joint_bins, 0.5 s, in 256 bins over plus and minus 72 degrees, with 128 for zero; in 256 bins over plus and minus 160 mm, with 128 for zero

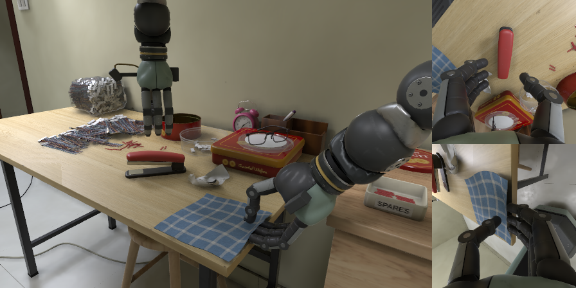R joints 89 34 -123 101 -21 10 -114, 495 0 25, -1 64 -77, 1 -77 -64, 9, tips 0 -14 144, 23 14 147, 0 12 146, -23 14 147. L joints 108 42 -120 88 -73 13 4, 578 313 128, 0 1 -100, 64 77 0, 56, tips 0 38 145, 23 -36 147, 0 -36 146, -23 -36 146. Torso joints 631. Camera 105 -171 314, 79 52 -33, 56 -83 2

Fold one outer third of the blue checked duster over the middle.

128 128 128 128 128 128 128 14 128 125 129 128 128 128 128 128 129 128 127 129 128 128 128 128 128 128 128 115 128 128 128 128 128 128 128 128 128 128 128 128 128
